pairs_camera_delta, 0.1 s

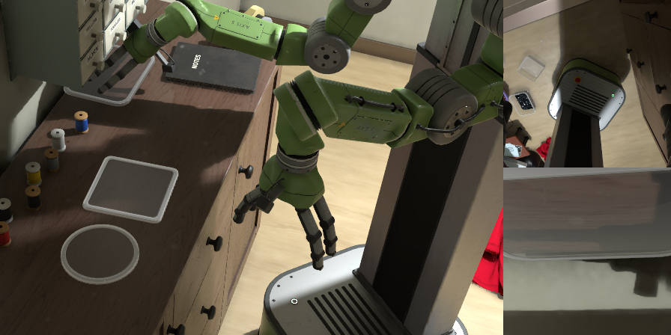R -323 -243 1920, -74 32 59, -31 62 -72, 126, tips 19 -96 131, 18 97 132, -18 97 132, -18 -96 132. L 51 101 1294, -9 74 67, -81 -44 38, 126, tips 18 74 147, 18 -74 147, -18 -74 147, -18 74 147. Camera 1170, 9 -74 -67

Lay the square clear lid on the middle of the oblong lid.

R: position x=+13 y=+3 z=-14 rotation rx=-0.1 ry=+0.2 rz=-0.2 grip=-1 thumb thumb_x=+0 thumb_y=+0 thumb_z=+0 index index_x=+0 index_y=+0 index_z=+0 middle middle_x=+0 middle_y=-1 middle_z=+0 ring ring_x=+0 ring_y=+1 ring_z=+0 | L: position x=+1 y=+0 z=+0 rotation rx=+0.1 ry=-0.1 rz=+0.1 index index_x=+0 index_y=+0 index_z=+0 middle middle_x=+0 middle_y=+0 middle_z=+0
